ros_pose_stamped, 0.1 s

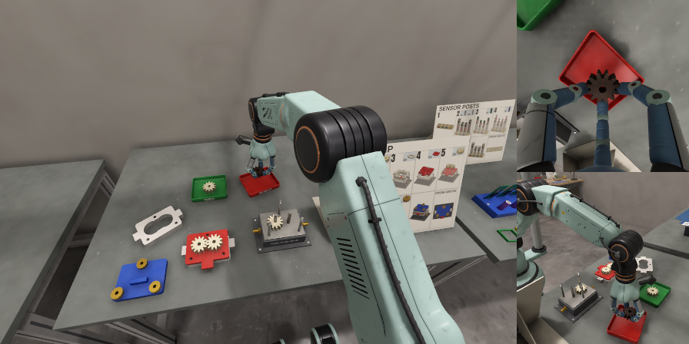R 594 25 69, -1 0 -100, 36 -93 -1, 33, tips 0 -32 146, 28 16 146, -8 4 146. Base. Camera 57 188 619, 69 -19 -70, -27 -96 0
pose: {position: {x: 0.5945, y: 0.0252, z: 0.0689}, orientation: {x: -0.983, y: -0.182, z: 0.006, w: 0.003}}
gripper: {position: 0.0329}
thumb: {thumb_x: 0.0000, thumb_y: -0.0321, thumb_z: 0.1460}
index: {index_x: 0.0276, index_y: 0.0157, index_z: 0.1457}
middle: {middle_x: -0.0083, middle_y: 0.0044, middle_z: 0.1459}
base: {forward: 0.0000, left: 0.0000, turn_left: 0.000}

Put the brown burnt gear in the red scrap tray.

pose: {position: {x: 0.5943, y: 0.0253, z: 0.0627}, orientation: {x: -0.983, y: -0.182, z: 0.004, w: 0.001}}
gripper: {position: 0.0181}
thumb: {thumb_x: 0.0000, thumb_y: -0.0228, thumb_z: 0.1430}
index: {index_x: 0.0184, index_y: 0.0104, index_z: 0.1428}
middle: {middle_x: -0.0002, middle_y: -0.0016, middle_z: 0.1413}
